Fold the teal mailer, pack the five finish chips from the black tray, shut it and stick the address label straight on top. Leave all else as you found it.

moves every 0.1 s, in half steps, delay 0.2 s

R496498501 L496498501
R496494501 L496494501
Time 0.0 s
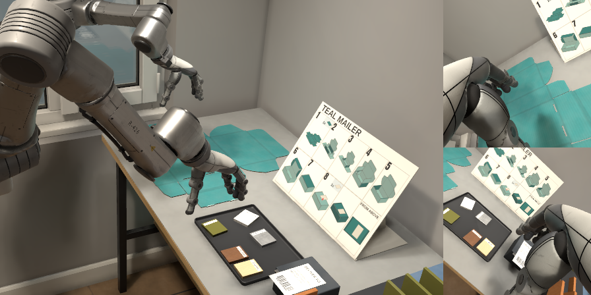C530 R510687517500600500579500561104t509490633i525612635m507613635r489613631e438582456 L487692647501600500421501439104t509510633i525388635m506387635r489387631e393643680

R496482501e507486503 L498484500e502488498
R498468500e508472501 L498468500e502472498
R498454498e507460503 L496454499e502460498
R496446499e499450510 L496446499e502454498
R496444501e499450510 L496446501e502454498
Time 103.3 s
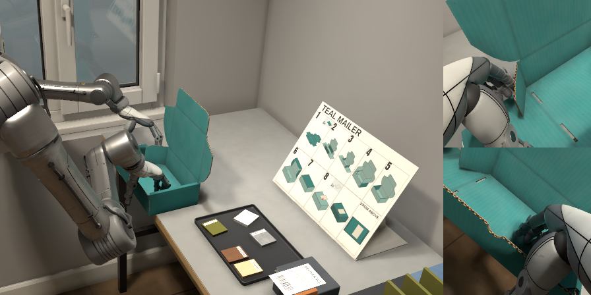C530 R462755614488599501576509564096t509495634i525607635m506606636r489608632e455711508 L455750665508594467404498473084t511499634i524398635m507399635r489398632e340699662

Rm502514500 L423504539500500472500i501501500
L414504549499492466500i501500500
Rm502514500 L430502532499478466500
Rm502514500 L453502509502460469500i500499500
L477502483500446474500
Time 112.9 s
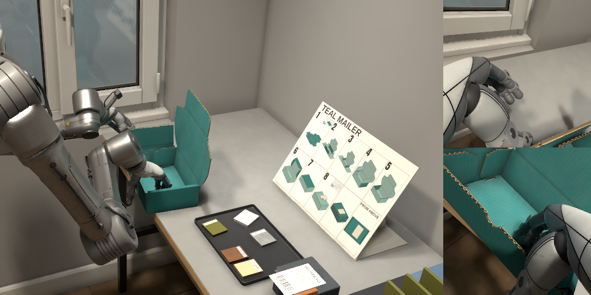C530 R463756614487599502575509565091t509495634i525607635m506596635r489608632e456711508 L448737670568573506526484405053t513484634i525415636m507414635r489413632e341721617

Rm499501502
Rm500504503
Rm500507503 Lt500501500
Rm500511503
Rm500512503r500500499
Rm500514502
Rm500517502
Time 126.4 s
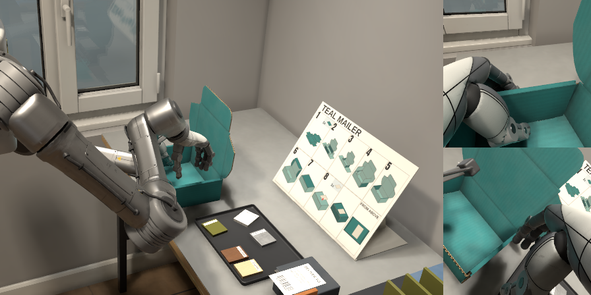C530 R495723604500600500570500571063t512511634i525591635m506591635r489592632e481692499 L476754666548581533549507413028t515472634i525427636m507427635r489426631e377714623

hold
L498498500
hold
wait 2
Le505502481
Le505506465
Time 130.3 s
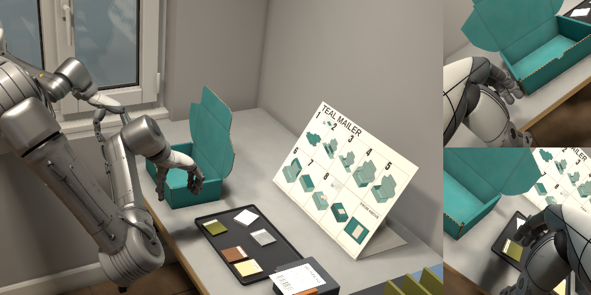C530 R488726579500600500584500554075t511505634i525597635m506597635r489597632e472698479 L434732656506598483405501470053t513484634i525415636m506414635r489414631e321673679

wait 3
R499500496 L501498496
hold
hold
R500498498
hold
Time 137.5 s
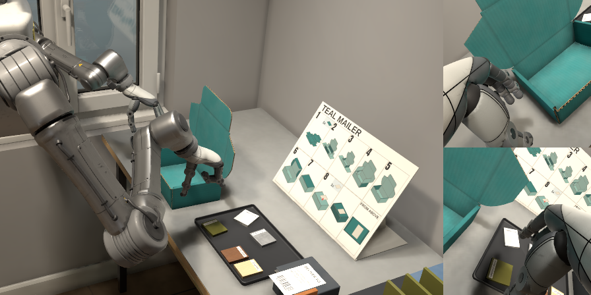C530 R510728588500600499589500545067t509493634i516605636m507547581r489543572e474694489 L457732673504598482401501483053t513484634i525415636m506414635r489414631e349673711

R591522475502492498500t501508500e524468482
R591524475502492498500t502510500i500494500e523472489
R593526475504494497500t502510498i500494500e522476497
R593524475504494497500t502510494i500492497
R585522476502494498500t501503498i500495498
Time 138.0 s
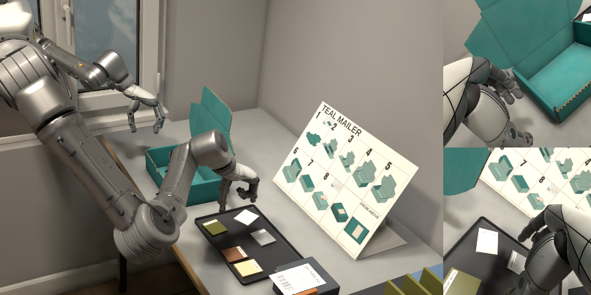C530 R537736581501600500586500551050t511506634i516597635m507547581r489543572e480687485 L457732672504598482401501483053t513484634i525415636m506414635r489414631e348673711

R554512484t501503496i500495495
Rt500503500i500497500m500500499r500500499
R502498498t501509499i501492500m500500497r500500497
Rt500500499i500500499m500501500r499500500
R500504498t500503499i500496499m500500499r499500500
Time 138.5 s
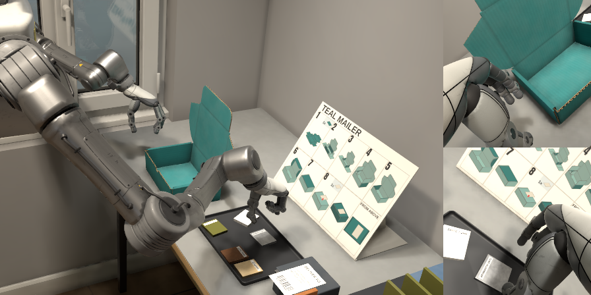C530 R549739578501600501585499553039t513513630i516590632m507547580r489543571e483684486 L457732672504598482401501483053t513484634i525415636m506414635r489414631e348673711

R500534500t500506498i500494498m500500497r500501498
R500564500500498500500t500497500i500502499m500500501r501500501
R498572502t499498501i500502500m500500501r501500501
R500560500t499501500i500499500m500500499r500500499
R498546500t500497499i500502499m500500501r500500501
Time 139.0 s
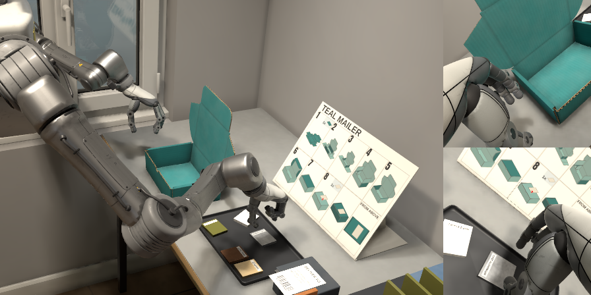C530 R550750578501600500584499554036t513515629i517587631m507547579r489543571e480688489 L457732672504598482401501483053t513484634i525415636m506414635r489414631e348673711

R498536500t500498498i500502498
R498522500t500500496i499500495
R500510498t501505494i499496493
R500506498t502509495i500496495
R500504498t501504498i501495498
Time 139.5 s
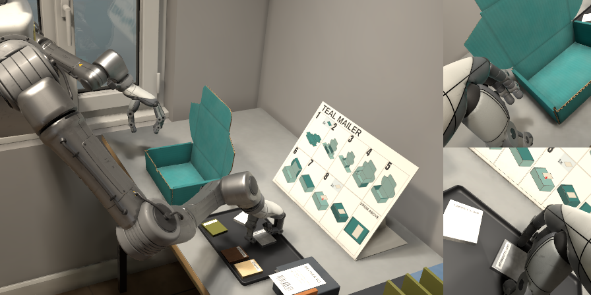C530 R550759578501600501584499554033t514517625i516584626m507547580r489543572e478692492 L457732672504598482401501483053t513484634i525415636m506414635r489414631e348673711

R498502498t500500502
R498502498t499498504i501495499m500500499r500500499
Rt500504503i501493498m500500497r500500497
Rt500508501i501490497
Rt500508500i501492498m500500496r500500497
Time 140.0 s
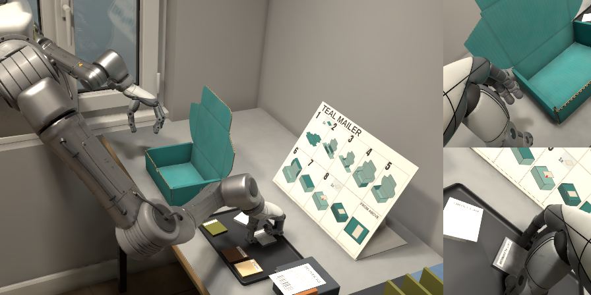C530 R550759578501600501584498554029t514519625i517581623m507547579r489544571e478692492 L457732672504598482401501483053t513484634i525415636m506414635r489414631e348673711

R498506498t500506498i500494499m500500497r500500497
R497496496t500504498i500497500m500500497r500500497
R497480496t500504498m500500497r500500497
R498454498t500503499r500501498
R498428498t500504499i501495499e521468481
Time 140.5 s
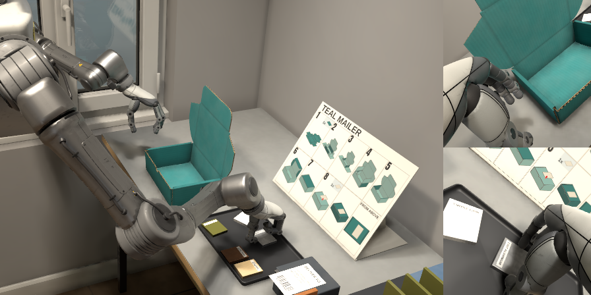C530 R550758578501600501584499554027t515520624i517580623m507547574r490544566e478691492 L457732673504598482401501483053t513484634i525415636m506414635r489414631e349673711

R500414498t500505499i501494499e525460478
R500416498t500506499i501493499m500501499r500501499e526462482
R500444500t500507498i501492498m500501498r500501498e517476492
Rt500508498i501491498m500501498e508490499
Rt500509497i501490497m500500498r499501498
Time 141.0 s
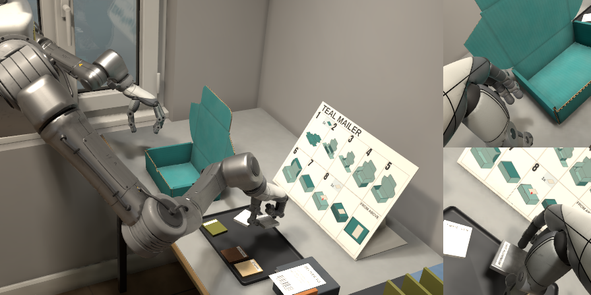C530 R550740578502600501584498554027t515521624i517580624m507548572r489545564e483684486 L457732672504598482401501483053t513484634i525415636m506414635r489414631e348673711

Rt501510497i502488497m500500498
R490496501
R450490519500504500500t501510498m500501498r500501499
R409486539500508500500
R386482551500508500500
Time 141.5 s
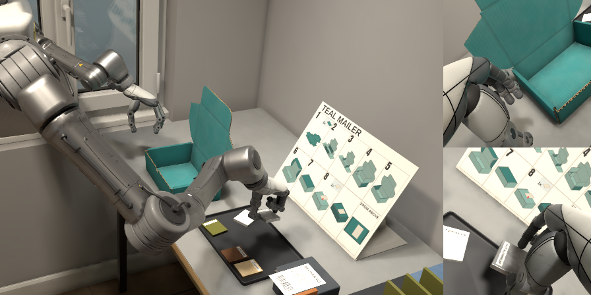C530 R548739578501600501584499554026t515522622i517580624m507548569r489546562e482685487 L457732672504598482401501483053t513484634i525415636m506414635r489414631e348673711

R382482553500508500500
R382482553500508500500e475540538
R384482553500510500500
R384482553498508502500
R387484555498508502500
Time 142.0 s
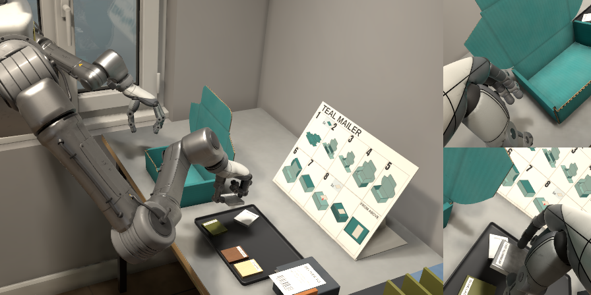C530 R517734593502600501589497546027t515522622i517580624m507549568r489547561e474696494 L457732673504598482401501483053t513484634i525415636m506414635r489414631e349673711

R407488570e481534581
R434492586500504500500e492524598
R456496601e497514607
R468504602e497508606
R480524586e494504584
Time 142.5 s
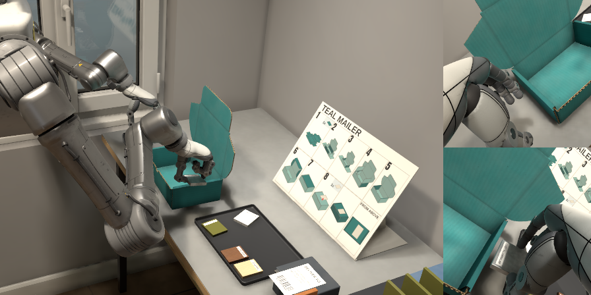C530 R496732613502600501591498542027t515522622i517580624m507549568r489547561e469704516 L457732673504598482402501483053t513484634i525415636m506414635r489414631e349673711

R489546562e488506554
R501566532e485508524
R508578511e484510504
R510578501e485510496
R508568499e488508498
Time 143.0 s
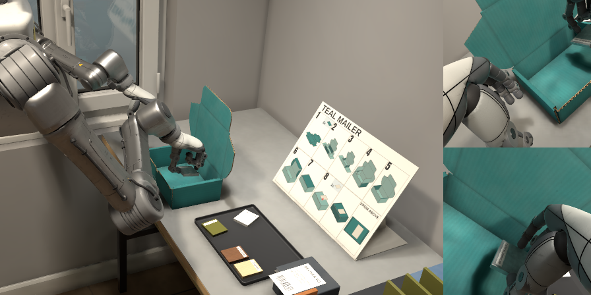C530 R494743628502600500591499542027t515522622i517580624m507549568r489547561e466706528 L457732673504598482401501483053t513484634i525415636m506414635r489414631e349673711

R504554497
R502540498t501508499i501488496r500500499
R501520496t501507499i501489496
Rt501505500i501492498
R499500496t500502500i500498500r500500501
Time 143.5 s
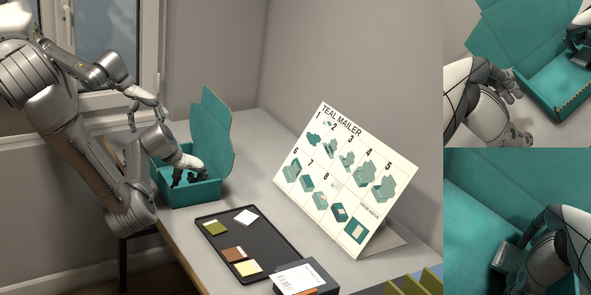C530 R496758628502600500591498542027t515521622i517579624m507549568r489547561e464708528 L457732673504598482402501483053t513484634i525415636m506414635r489414631e349673711

R500498498t500500499i500501501r500500501
R500496498t500500499i500502500
R500488498t500499500i500502500
R495452495i500503500m500500501
R489410492t499495504i500505502m500499505r500498504e520488499
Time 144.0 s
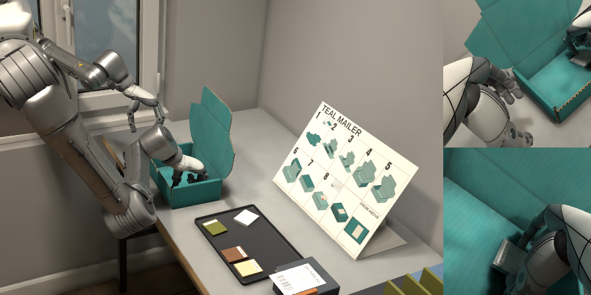C530 R496758628502600501591498542028t515521622i517581624m507549568r489547561e464708528 L457732673504598482401501483053t513484634i525415636m506414635r489414631e349673711

R481388479t498492506i499508505m500499506r500497507e523486493
R476392461t498492505i499506505m500500506r500497507e518488483
R494430430t499496502m500500506r500499505e513492452
R519470406t499498501i500500501m500499505r500500504e513492419
R537494394498498500500m500499505e512488401
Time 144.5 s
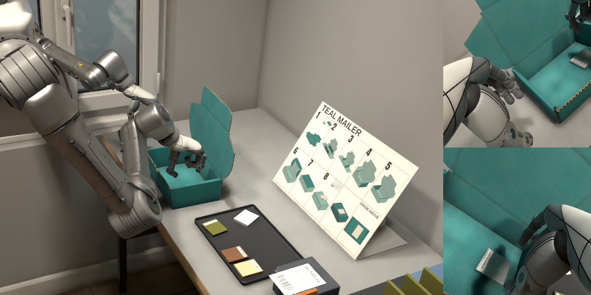C530 R492734620502600501591498542041t513512628i516589630m507548575r489544568e468706522 L457732673504598482401501483053t513484634i525415636m506414635r489414631e349673711

R546500396498494500500t500501500e512478397
R557510407498490500500t500501500e514468399
R567520418500484502500e519458404
R574524425500480502500e519454410
R571524431500480500500e517454423
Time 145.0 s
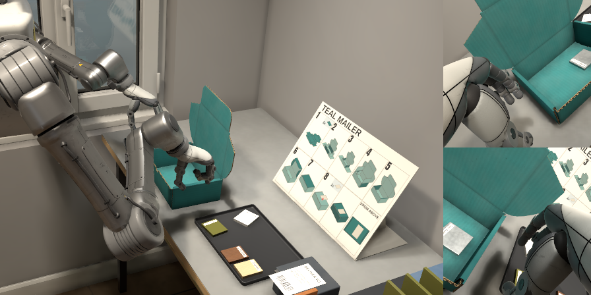C530 R504735598502600500588498547040t513513628i516589630m507547580r489544571e471699495 L457732673504598482401501483053t513484634i525415636m506414635r489414631e349673711

R544516455
R516504482502496500500
hold
hold
hold
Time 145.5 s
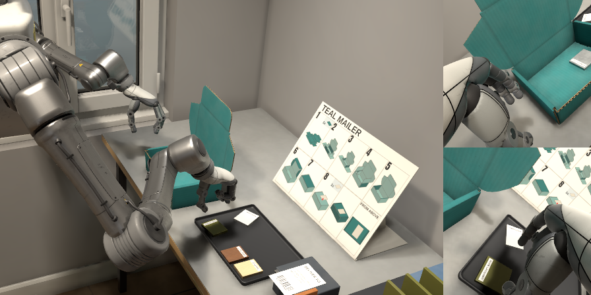C530 R516739586501600501582498557040t513513629i516589630m507547580r489544571e473693485 L457732672504598482401501483053t513484634i525415636m506414635r489414631e349673711

hold
R502532498500496500500t500502500i500498500
R502562500500492500500t501506500i501494500m500500498r501500498
R502570500500492500500t500502499i500499500m500499500r501499500
R502560500500494498500t500503500i500497500m500500499
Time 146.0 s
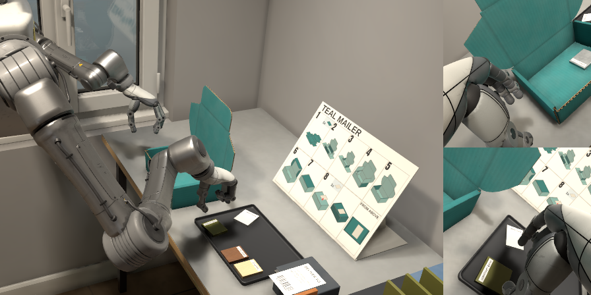C530 R516744586501600501581499558038t513513629i516588630m507547580r489544571e472694485 L457732672504598482401501483053t513484634i525415636m506414635r489414631e349673711

R500548500t500506499i501494499m500500497r500500498
R498536498t500498499i500502499m500500501r500500501
R498522498502500500500t501500495i500500495e496504503
R497512496t501501494i500500494
R499508496t499496501i500497495
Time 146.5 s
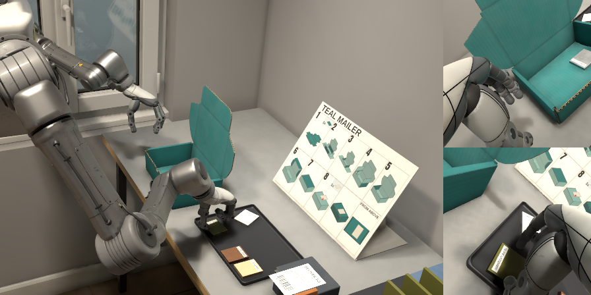C530 R516757587501600500579499561031t514518627i517584629m507547579r490543570e468698487 L457732672504598482401501483053t513484634i525415636m506414635r489414631e349673711

R497506496i500496498
R497506496i500495500
R497512494
Ri500495500
R495512495i500495500
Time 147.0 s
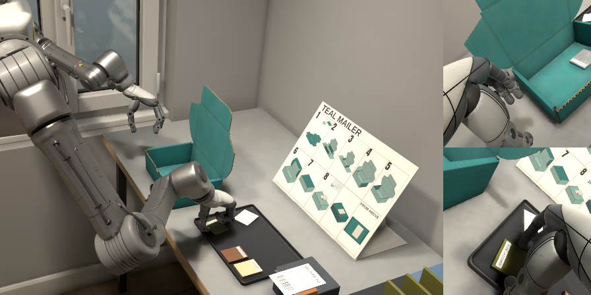C530 R516758587501600501579499561028t514518626i517579623m507547581r490543572e469697487 L457732673504598482402501483053t513484634i525415636m506414635r489414631e349673711

Rt500500499i500499500
R495510495t501505497i501496499m500500498r500500498
R495502495t501510497i501493498m500500496r500500497
R497486494t501511498i502490498r500500497
R497456496t500509499i501491498m500500496r500500497
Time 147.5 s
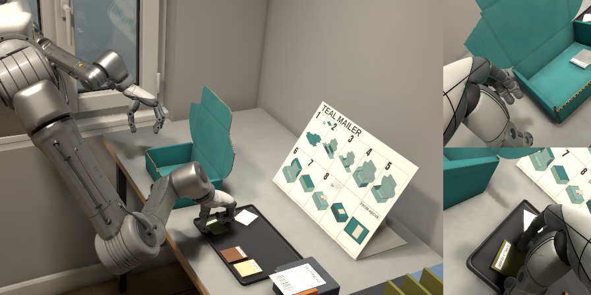C530 R516758586501600501579499561028t514518625i517577623m507547580r490543571e468698486 L457732673504598482401501483053t513484634i525415636m506414635r489414631e349673711

R500430498t500508498m500500497r500500497
R500416498t501509497i501491497m500500497r500500497
R500418498t500510497m500500497r500500497e533466491
R500446498
Rt500510498i501490497m500500497r500501497
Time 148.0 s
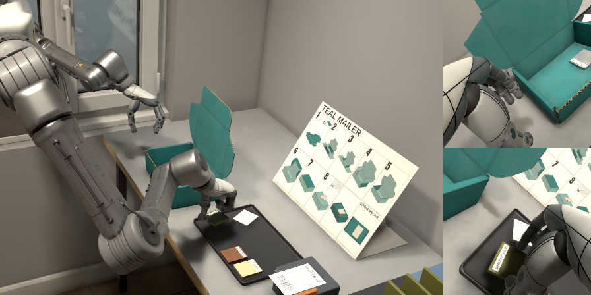C530 R516744586502600501579498561026t514519624i517576623m507547574r490543566e473692483 L457732672504598482401501483053t513484634i525415636m506414635r489414631e349673711

hold
Rt500510498m500500497r500501497
hold
R498498500t501510498m500501498r499501498e473530512
Re443560526
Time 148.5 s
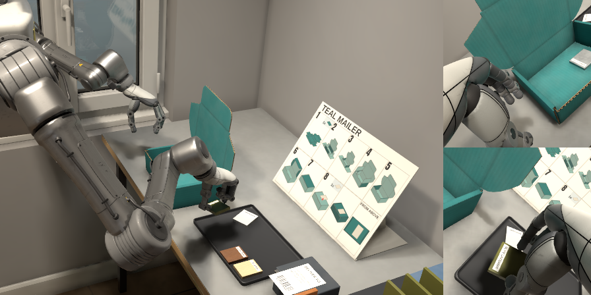C530 R516739586502600501579498561027t514519624i517576623m507547569r490545561e474691483 L457732672504598482401501483053t513484634i525415636m506414635r489414631e349673711

Re428574537
R498498498t501510498m500501499r500502500e426572545
Re423566553
Re422560564
Re423556572
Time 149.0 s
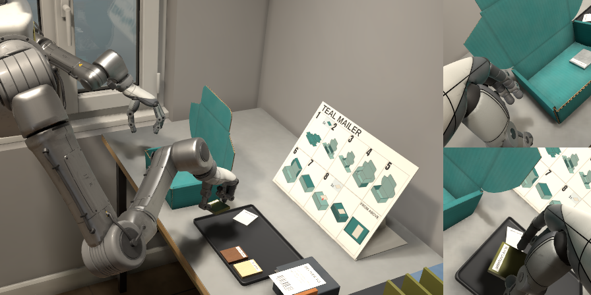C530 R516739586501600502579498561027t514519624i517576623m507549568r489547560e457707492 L457732673504598482402501483053t513484634i525415636m506414635r489414631e349673711

Re442540561
R498500498
hold
hold
hold
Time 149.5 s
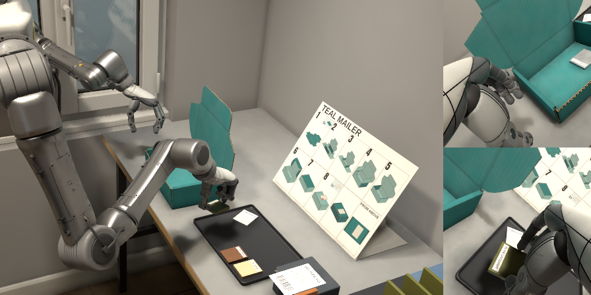C530 R516739586501600501579498561027t514519624i517576623m507549568r489547561e445715503 L457732673504598482401501483053t513484634i525415636m506414635r489414631e349673711

R462482530500514500500
R426466561500526500500t501510499i502489496
R411460581500530500500t501510499e472518585
R415464587498526500500e517498562
R436478592498518500500t501511498e557482548
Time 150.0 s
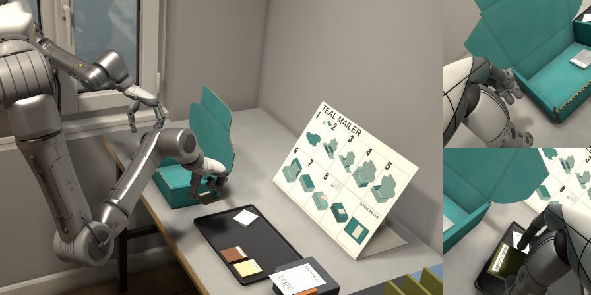C530 R502733599501600501588498547028t514518624i518575623m507549568r489547561e440719514 L457732673504598482401501483053t513484634i525415636m506414635r489414631e349673711

R455492597500508500500e572474552
R464500600e567472561
R464500602e566466567
R466500602e553466575
R469506597e524474581
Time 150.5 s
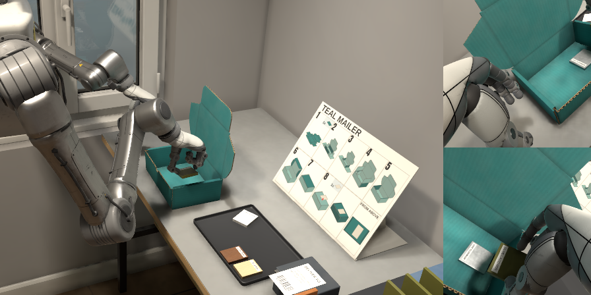C530 R492732622502600500591498542028t514518624i518575623m507549568r489547561e455712529 L457732673504598482401501483053t513484634i525415636m506414635r489414631e349673711

R477524580e500488569
R486546559e488496546
R501568532e489502520
R508580513e488504502
R510578503e491506495
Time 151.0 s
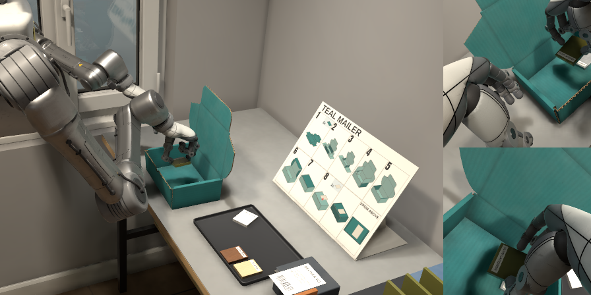C530 R488744642502600500591499542028t514518624i518575623m507549568r489547561e457709544 L457732673504598482401501483053t513484634i525415636m506414635r489414631e349673711

R508566501
R504552499
R502538498
R499520496
R499508496t501508499i501493497
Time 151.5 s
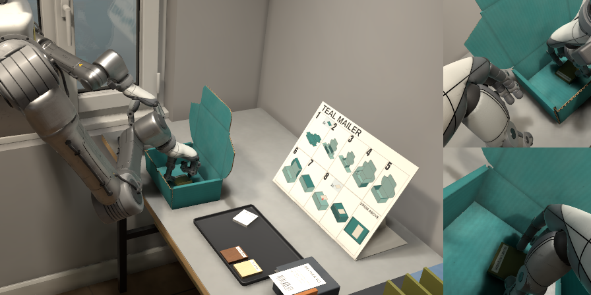C530 R490757643501600500591499542028t514518624i518575623m507549568r489547561e454710543 L457732673504598482401501483053t513484634i525415636m506414635r489414631e349673711

Rt500503500i500497499
R499500496t500499501i499500500
Ri500501500
R497490496
R495452495t499498502i500502500
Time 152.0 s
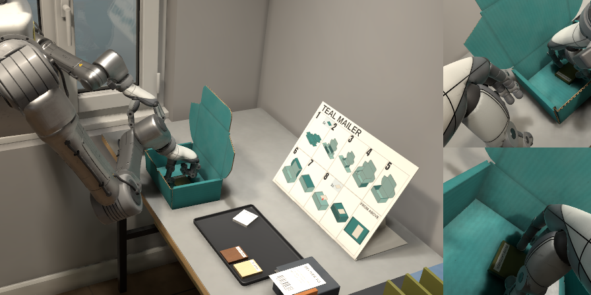C530 R490758642501600500591499542029t514518624i517576623m507549568r489547561e454711543 L457732673504598482401501483053t513484634i525415636m506414635r489414631e349673711

R491410491t499496504i499505500m500499502r500499502e514492502
R479386479t498491507i499511506m500499506r500497506e516492498
R474388459t498491506i499511507r500497507e512496488
R496426428t500497502m500500507r500498507e512504456
R526470399t500501499m500500506r500499505e515506419
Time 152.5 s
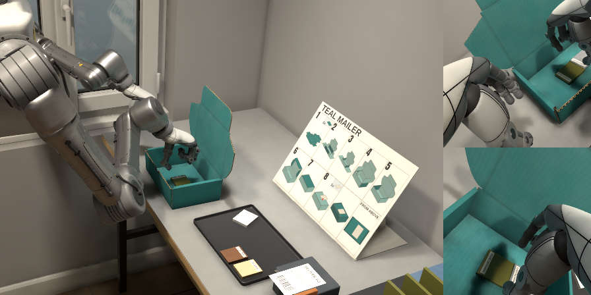C530 R486737638502600501591498542042t512509631i516587628m507547573r489544566e456710541 L457732673504598482401501483053t513484634i525415636m506414635r489414631e349673711

R542494383t501504497m500500506e516504399
R547498380498502500500r500500502e513500395
R547500380498508500500e504498400
R548500384498520500500t500501499e496498414
R548502398498540500500e485504450
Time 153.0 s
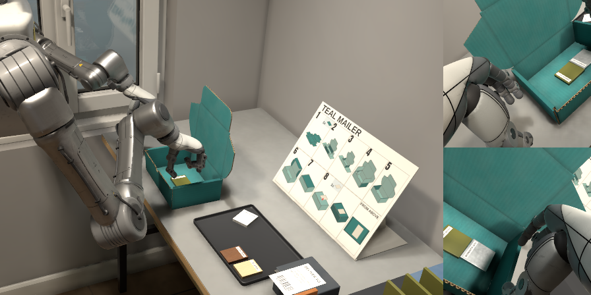C530 R497733607502600501592498538040t513512629i516589630m507547580r489544571e459711515 L457732672504598482401501483053t513484634i525415636m506414635r489414631e349673711

R550506414500556500500e478510485
R550506426500564500500e477512509
R549508430498568500500e481510521
R545510433498568500500e486510528
R545510433498568498500e490508530
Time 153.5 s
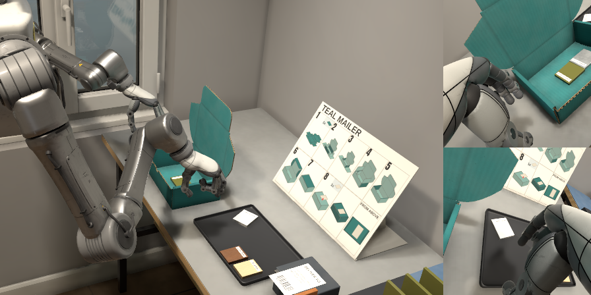C530 R510735586501600501599499487039t513513628i516589630m507547580r489544571e453713510 L457732673504598482402501483053t513484634i525415636m506414635r489414631e349673711

R545510431498568498500
R547510431498568498500
R547510433498566500500
R547508435498566500500e505498550
R547508433498568498500e492502574
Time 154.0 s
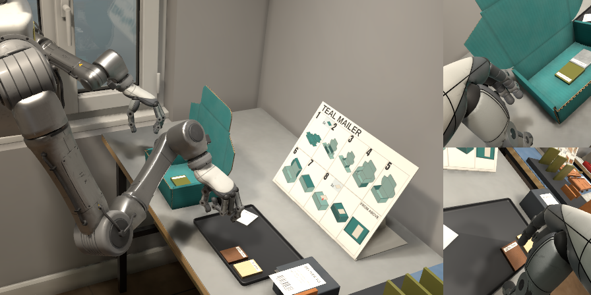C530 R521738570501600500578500438039t513513628i516589630m507547580r489544571e451715517 L457732673504598482401501483053t513484634i525415636m506414635r489414631e349673711

R542508437498564498500e488500587
R523506462498540500500e495498561
R508502487e500496526
hold
R498498498498500498500
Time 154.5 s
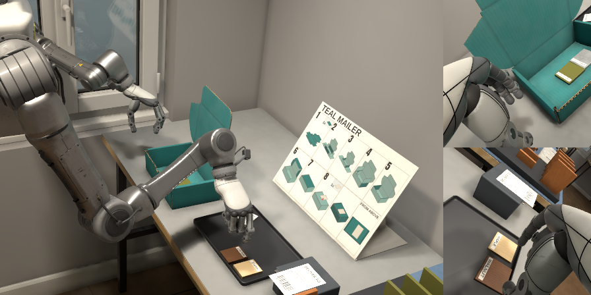C530 R530739558500600499546500411039t513513628i516589630m507548580r489544571e450715531 L457732673504598482401501483053t513484634i525415636m506414635r489414631e349673711

hold
R500504500t500501499i500499499
R498530500500498500500t500504500i500496500r500500499
R498558500t500501499i500499499r501500500
R496568501500496500500t500502500i500498500
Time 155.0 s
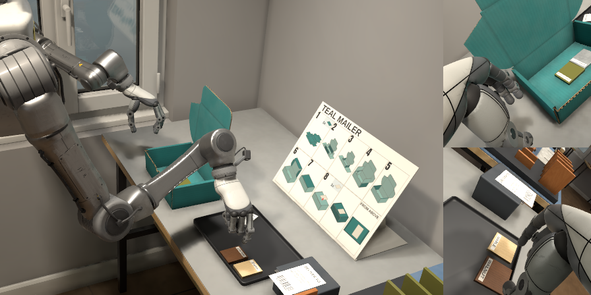C530 R530742558500600498546498411038t513514628i516588629m507548580r489544571e449715531 L457732673504598482401501483053t513484634i525415636m506414635r489414631e348673711

R498562500t500505499i501496499m500499498r500500499
R498548498t500499499i500500499m500499500r499500500
R498534498t500501500i500499500
R498520498t500503499i500497499m500500499r500500499
R499512496t501501497i500499497m500501501r500500501
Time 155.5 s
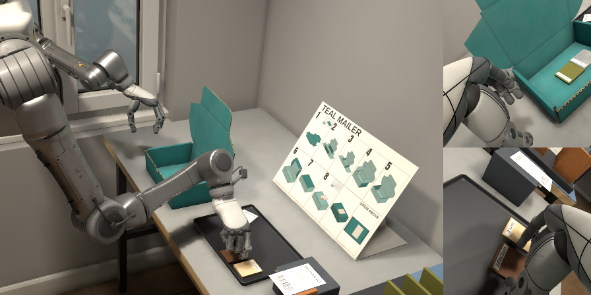C530 R530756558500600498548498412034t514516627i516585629m507547579r489544571e445716531 L457732673504598482401501483053t513484634i525415636m506414635r489414631e348673711

R499506494t501503495i500497495
R499506494t500499498i500501499
R499506496t500502500i500498500m500500499r500500499
R499506496t500506501i501494500m500500496r500500497
R499504496t500510500i501491499
